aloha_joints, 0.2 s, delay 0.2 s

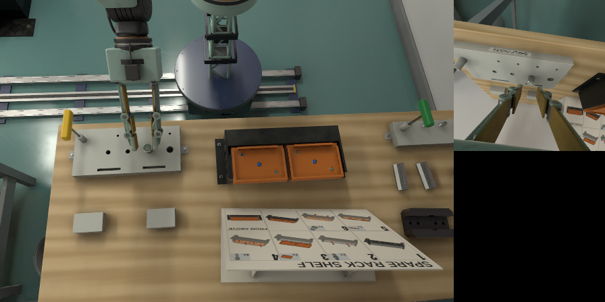R joints 35 61 140 -28 -68 -13, 671 -265 84, 77 0 -64, 0 100 0, 43. Torso joints 310. Base. Camera 977 -108 871, -32 8 -94, 7 100 6
[0.604, 1.059, 2.446, -0.484, -1.189, -0.223, 0.25, 0.310, 0.000, 0.000, 0.000]

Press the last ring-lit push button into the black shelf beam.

[0.606, 1.063, 2.444, -0.492, -1.195, -0.220, 0.23, 0.310, 0.000, 0.000, 0.000]
